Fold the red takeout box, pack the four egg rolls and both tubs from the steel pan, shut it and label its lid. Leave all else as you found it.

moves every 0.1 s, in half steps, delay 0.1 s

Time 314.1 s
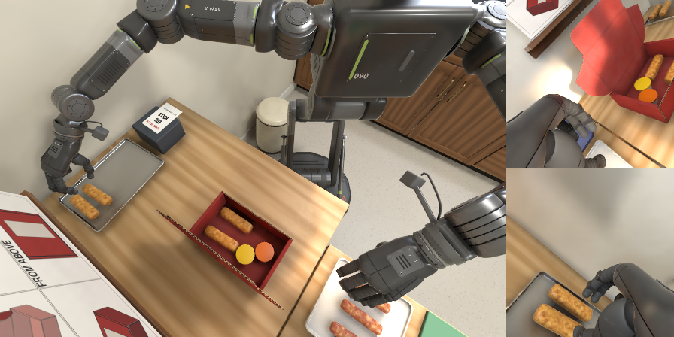C560 R382645320492599487448485416039t515520625i523574626m507574626r490540566l478539560e447582404 L551627261486599493590516540032t515477624i521430625m504429625r488429622l472427610e650596307

R507522503498500502500t500496500i500504500
R509540505
R507546505498500502500
R505542503
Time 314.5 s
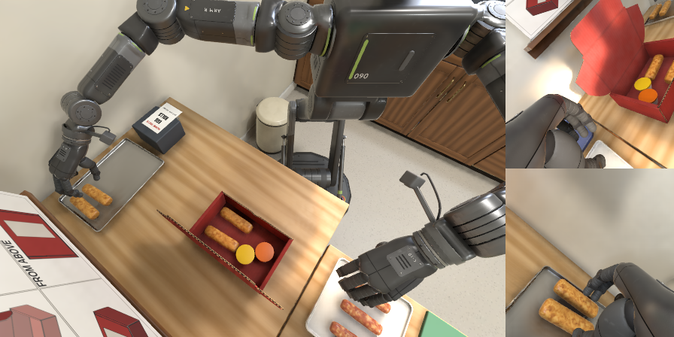C560 R383651321491599487448484416046t515516625i523577626m507577626r490540566l478539560e447582403 L551627261486599493590516540032t515477624i521430625m504429625r488429622l472427610e650596307

R504536501
R504528501
R502512502
hold
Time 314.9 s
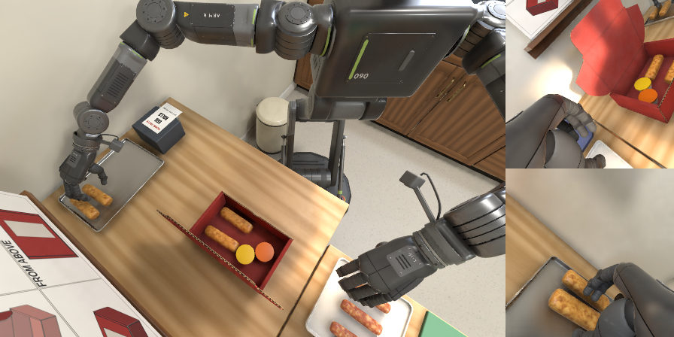C560 R383659321491599486448483416046t515516625i523577626m507577626r490540566l478539560e447584401 L551627261486599493590516540032t515477624i521430625m504429625r488429622l472427610e650596307

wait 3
R504498499
R506498499
R506496499
hold
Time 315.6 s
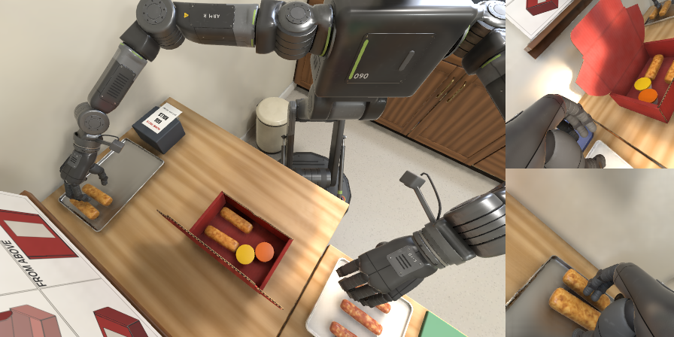C560 R383659321491599486448483416046t515516625i523577626m507577626r490540566l478539560e447584401 L551627261486599493590516540032t515477624i521430625m504429625r488429622l472427610e650596307

hold
R504506501
R504516499
R504522499
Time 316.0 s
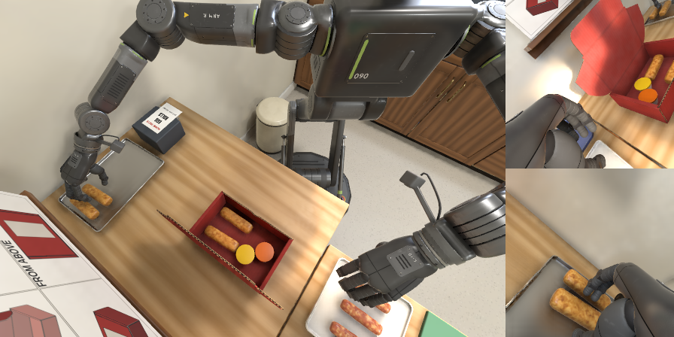C560 R383661321491599486448484416046t515516625i523577626m507577626r490540566l478539560e447584400 L551627261486599493590516540032t515477624i521430625m504429625r488429622l472427610e650596307

R502520500
R502510502
R502502502
hold
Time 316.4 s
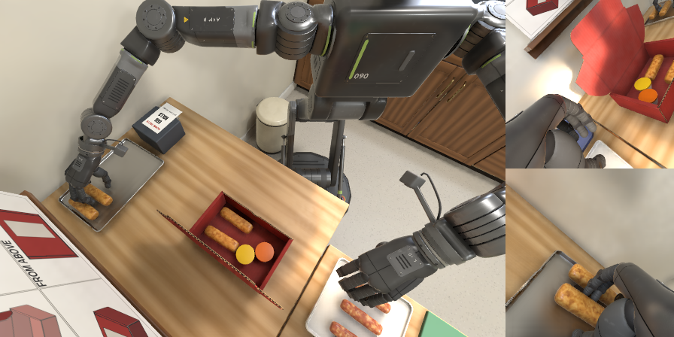C560 R383664321491599486448483416046t515516624i523577626m507577626r490540566l478539560e447585398 L551627261486599493590516540032t515477624i521430625m504429625r488429622l472427610e650596307

hold
R504502497t500504500i500496500m500497500
R501502496t500506500i500494500m500494500
R504502497i500494500
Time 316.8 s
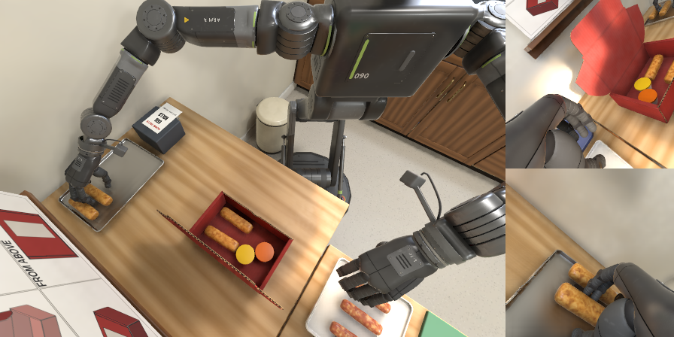C560 R383664321491599486448484416046t515516624i523577626m507577626r490540566l478539560e446586398 L551627261486599493590516540032t515477624i521430625m504429625r488429622l472427610e650596307

Ri500494500m500494500
R507500503t500504500i500494500m500494500
R506500501t500504500i500493500m500494500
Rt500504500i500493500m500494500
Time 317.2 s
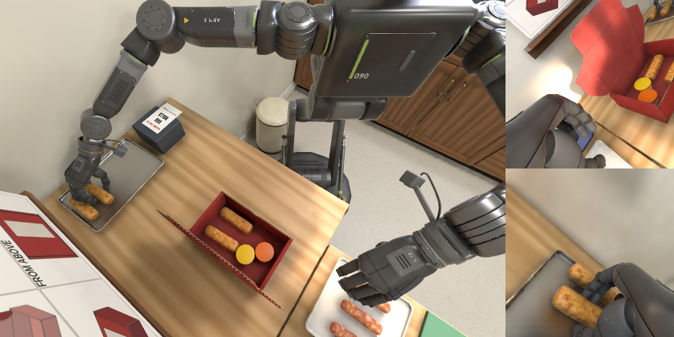C560 R383664321491599486448484416031t515522624i524568626m507569626r490540566l478539560e446586398 L551627261486599493590516540032t515477624i521430625m504429625r488429622l472427610e650596307

Rt500502499i500498499m500498499
Rt500507498i500497498m499498498r500500499l500500499
Rt501512497i499496498m499496498r500500497l501500497
R504496499t501512498i499495499
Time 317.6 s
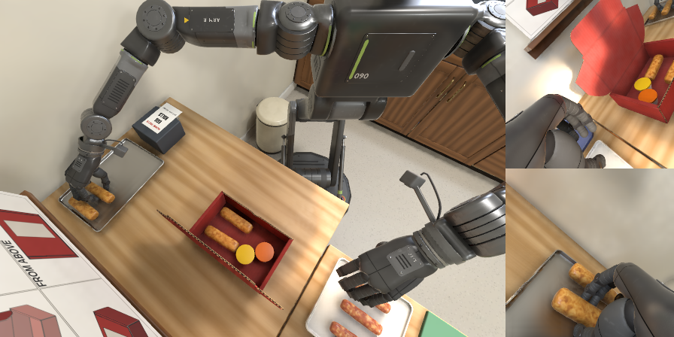C560 R383664321491599486448484416029t515522624i524566625m507567625r490540566l478539559e446586398 L551627261486599493590516540032t515477624i521430625m504429625r488429622l472427610e650596307

R504482499r500500497
R504464499i499494499m500495499r500500497l501500498
R504440499498500500500t501510498i499493498m500494498l501500498
R504418497r500500497l500500498
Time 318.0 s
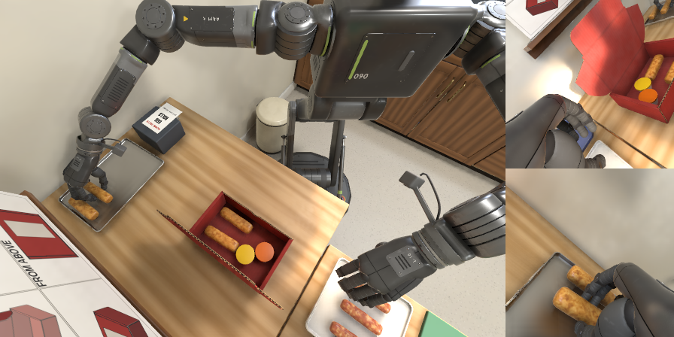C560 R383661320491599486448483416025t515526624i523565625m506566625r490540562l479539556e447585399 L551627261486599494590516540032t515477624i521430625m504429625r488429622l472427610e650596307

R511402496500498500500t500511498r500500497l500500498
R524402496502496500500
R557426500504488499500i500495499m500496499r500501497l500501498
R590454505506482497500
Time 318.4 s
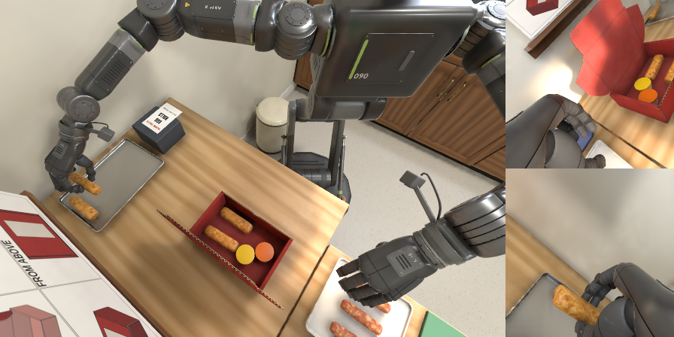C560 R385643319491599486449483415023t515526624i523564625m506565625r491540559l479539554e448580406 L551627261486599493590516540032t515477624i521430625m504429625r488429622l472427610e650596307

R611476509506478497500e515482552
R619488510506476497500r499501499l500501499
R623492509506476497500
R623494509508476497500
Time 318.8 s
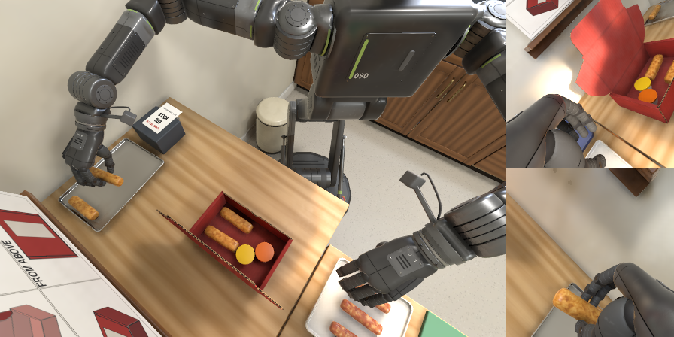C560 R406637321494599489462487408023t515527624i524564625m506565625r490541557l479540552e451575417 L551627261486599494590516540032t515477624i521430625m504429625r488429622l472427610e650596307

R624494503507474495500r500501499l500501499
R625494497508470497500
R621498485510464498500
R615504474512456498500
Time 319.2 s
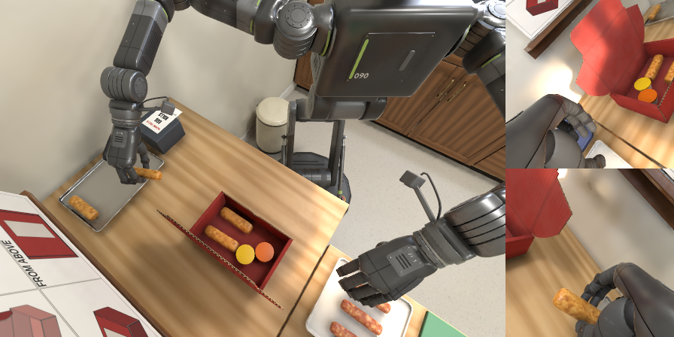C560 R431636322497600493480493402023t515527624i524564625m506565625r490542556l478542551e454570422 L551627261486599493590516540032t515477624i521430625m504429625r488429622l472427610e650596307

R606506457512448500500
R596504447513442502500
R587506442513436504500
R579508442513436504500
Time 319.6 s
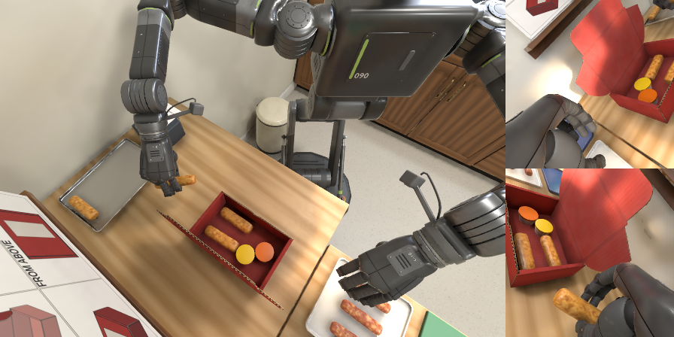C560 R453637314497600501516502401022t515527624i524564625m506565625r490542556l478542551e450574413 L551627261486599493590516540032t515477624i521430625m504429625r488429622l472427610e650596307

R577510440511436504500
R579510438511434504500
R581510439513436504500
R578510446513440504500
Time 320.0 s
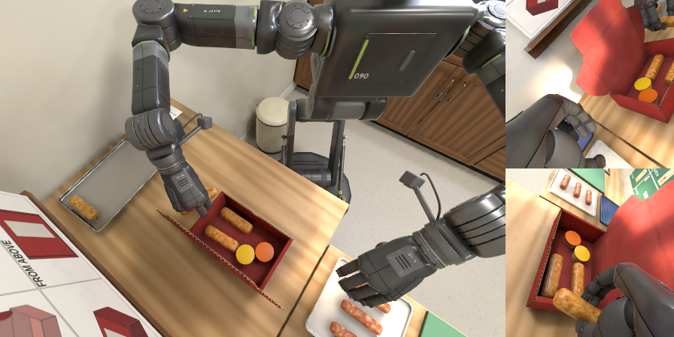C560 R471640300490599508564512424022t515527624i524564625m506565625r490542556l478542551e446586385 L551627261486599493590516540032t515477624i521430625m504429625r488429622l472427610e650596307

R551504467507462503500
hold
hold
R501498506500500500500
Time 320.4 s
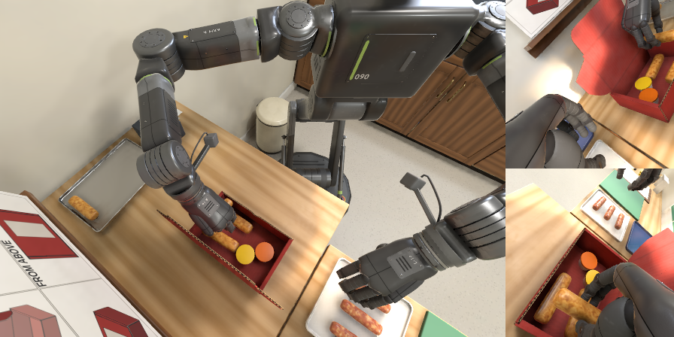C560 R480641293487599510579517441022t515527624i524564625m506565625r490542556l478542551e448590376 L551628260486599494590516540032t515477624i521430625m504429625r488429622l472427610e650596307

hold
hold
hold
R502496502
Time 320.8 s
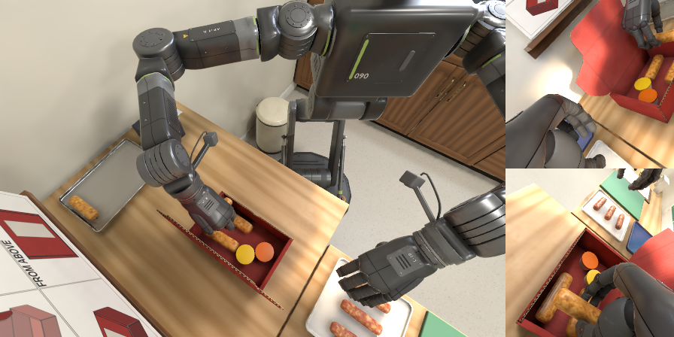C560 R479641294487599510579517442022t515527624i524564625m506565625r490542556l478542551e448590376 L551627261486599493590516540032t515477624i521430625m504429625r488429622l472427610e650596307

R501496504
R499496504t502510498r500501500
hold
hold
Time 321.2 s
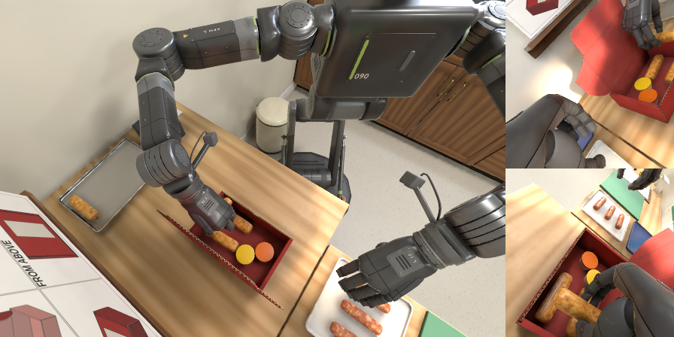C560 R479641294487599510579516442022t515527624i524564625m506565625r490543556l478542551e448590376 L551627261486599494590516540032t515477624i521430625m504429625r488429622l472427610e650596307

hold
R505522505
R508548509
R503556506
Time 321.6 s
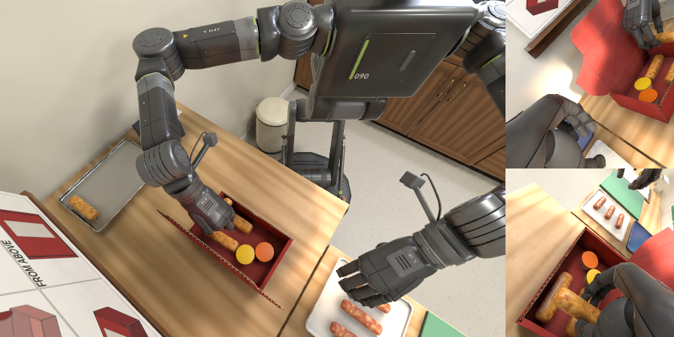C560 R479645294487599510579517442022t516527624i524564625m506565625r490543556l478542551e448590376 L551627261486599494590516540032t515477624i521430625m504429625r488429622l472427610e650596307

R498546500
R500534498
R502524500
R502510502
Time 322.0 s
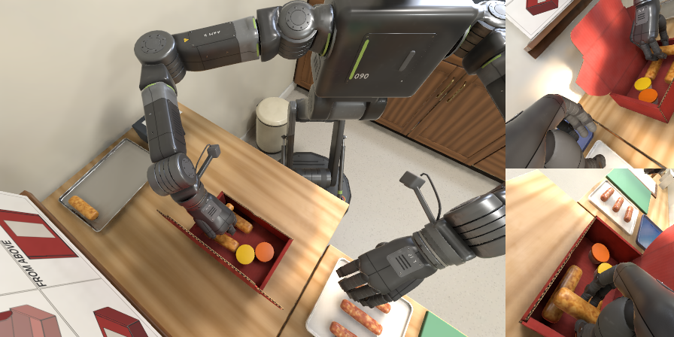C560 R479654294487599510579517441022t516527624i524564625m506565625r490543556l478542551e448592376 L551627261486599494590516540032t515477624i521430625m504429625r488429622l472427610e650596307

hold
R502496502
hold
R502498502
R502504502
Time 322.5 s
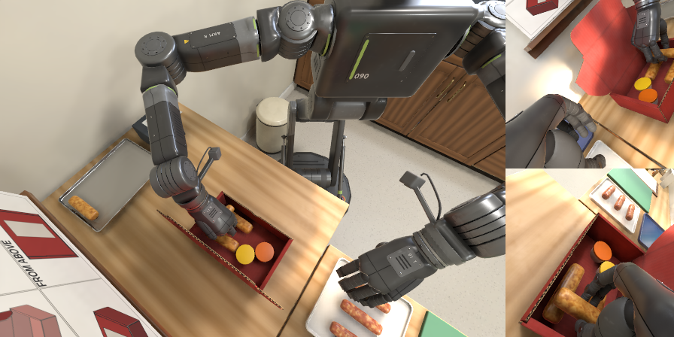C560 R479655294487599510579517441022t516527624i524564625m506565625r490543556l478542551e448592376 L551627261486599494590516540032t515477624i521430625m504429625r488429622l472427610e650596307

R502508502
R503506504
Rt500510498
hold
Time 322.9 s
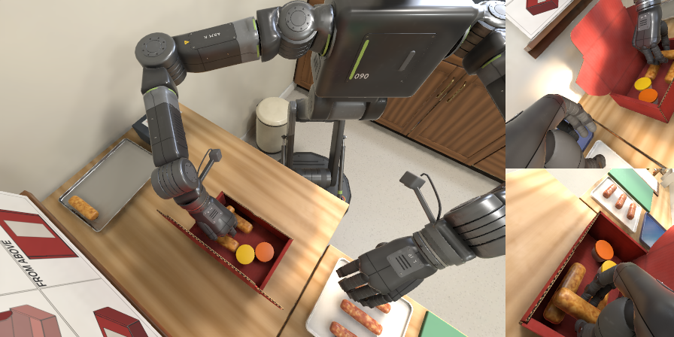C560 R479657294487599510579517441022t516527624i524564625m506565625r490543556l478542551e448593375 L551627261486599494590516540032t515477624i521430625m504429625r488429622l472427610e650596307

hold
Rt500505499i499497500m500498500
Rt501500500i500500501m500499500
Rt500499500i500501500m500501500
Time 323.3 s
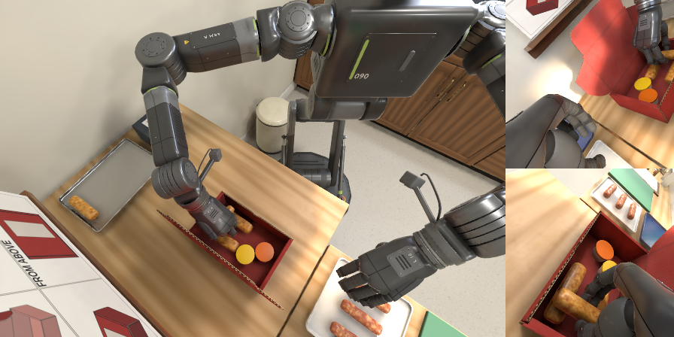C560 R479657294487599510579517441023t515527624i524564626m506565625r490543556l478542551e448593376 L551627261486599494590516540032t515477624i521430625m504429625r488429622l472427610e650596307

Rt500498499i500501499m500502499
Rt500498499i500502499
Rt500498500i500503500m500503500
Rt500497500i500504500m500503500
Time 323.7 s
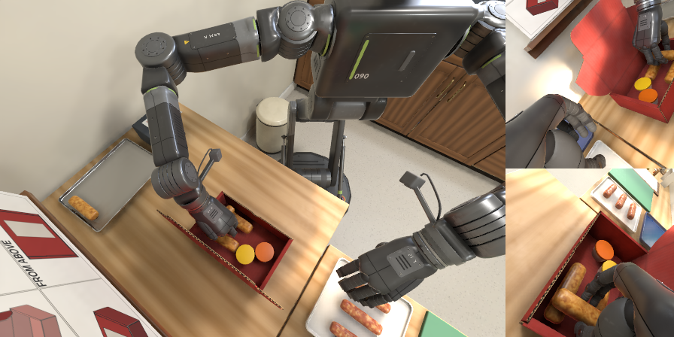C560 R479657294487599510579517441028t515524624i524566625m506567625r490543556l478542551e448593376 L551627261486599494590516540032t515477624i521430625m504429625r488429622l472427610e650596307

hold
Ri500501500
hold
R502498502
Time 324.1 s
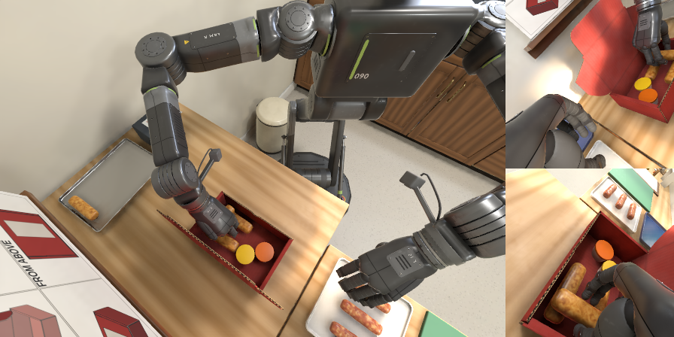C560 R479657294487599510579517441033t515522624i524570625m506570625r490543556l478542551e448593376 L551627261486599494590516540032t515477624i521430625m504429625r488429622l472427610e650596307

hold
hold
R502474502
R502448502
R501420508498504500500t500501500i500501500m500501500r500499501l500500501
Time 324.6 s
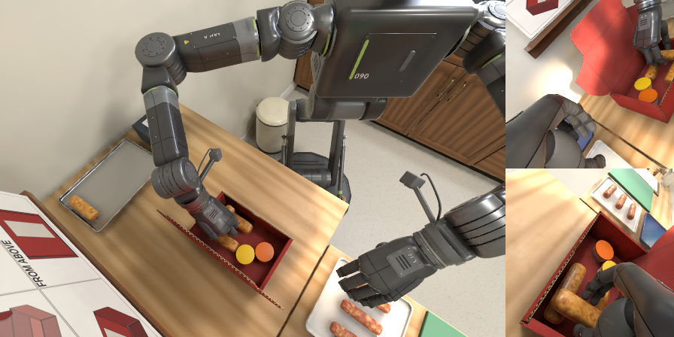C560 R479656294487599510579517442033t515521624i524569625m506570625r490543556l478542551e448592376 L551627261486599494590516540032t515477624i521430625m504429625r488429622l472427610e650596307

R493412519498512498500r500497503l500498504
R466432538493532497500r500497504l500499503
R440462553491554495500i500501500r500499506l501498505
R423480560489564494500r500500504l501500503e499454614
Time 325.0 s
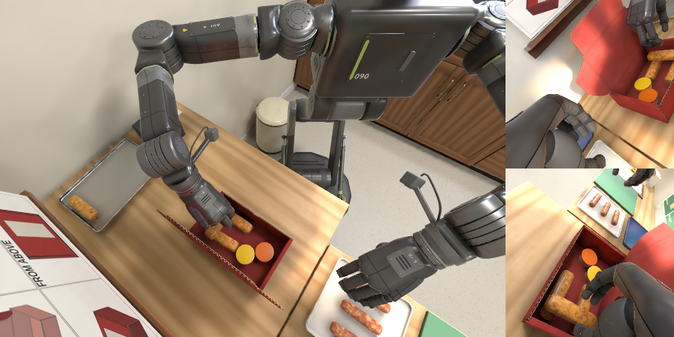C560 R476640298489599509573514433033t515522624i524570625m506571625r490540559l478540554e446587384 L551627261486599494590516540032t515477624i521430625m504429625r488429622l472427610e650596307

R421488560487564494500r500500503l500500503e511458608
R420490556487566496500r500500502l500500502e517460601
R420490556487566496500r500500502e524462589
R413488550487564496500r500500502l500500501e525466577
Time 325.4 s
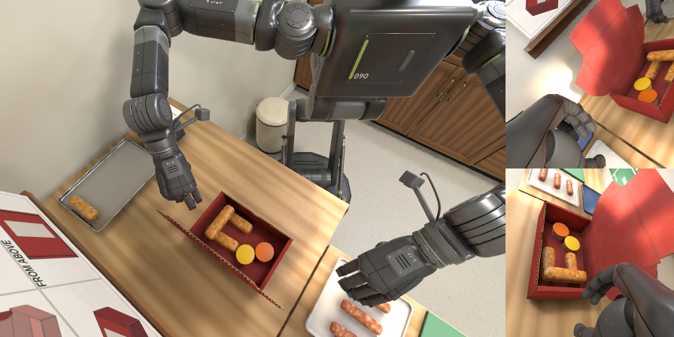C560 R457637311496600503528504404034t515522624i524571625m506571625r490540564l478540558e450575412 L551627261486599493590516540032t515477624i521430625m504429625r488429622l472427610e650596307

R400488546487562496500r500500502l500500501e523476561
R387492530489556498500
R384496512492548499500
R381504494494538501500l501499501
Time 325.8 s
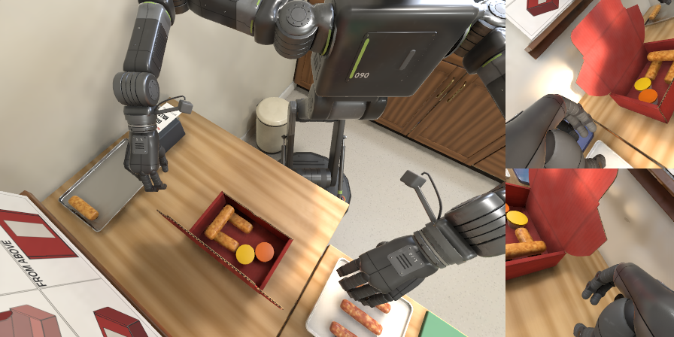C560 R439635319499600495489495401034t515522624i524571625m506571625r490540566l478540559e453572420 L551627261485599493590516540032t515477624i521430625m504429625r488429622l472427610e650596307

R381504482494528503500
R382502476496524503500
R384498475496524503500
R384498473494522503500
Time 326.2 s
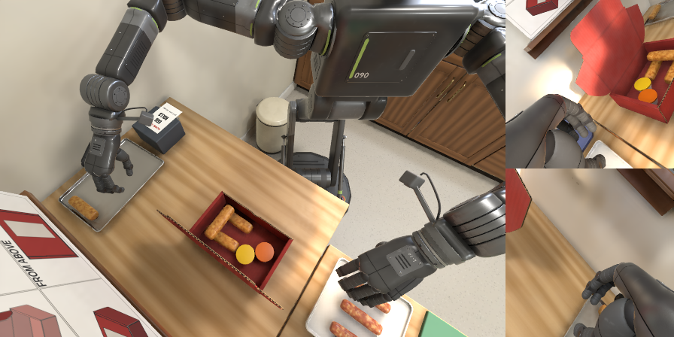C560 R413637317497600492466492406034t515522624i524571625m506571625r490540566l479539560e450574414 L551627261486599493590516540032t515477624i521430625m504429625r488429622l472427610e650596307

R384500475495522505500
R386504475497522505500
R391512478497522505500
R420536483496516503500
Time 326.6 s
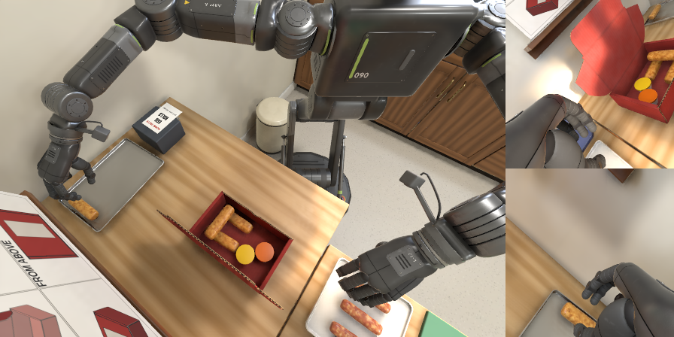C560 R385638311494599490449488415034t515522624i524571625m506571625r490540566l479539560e446582396 L551627261486599493590516540032t515477624i521430625m504429625r488429622l472427610e650596307

R456554489498510502500
R483540493
R498514498
hold
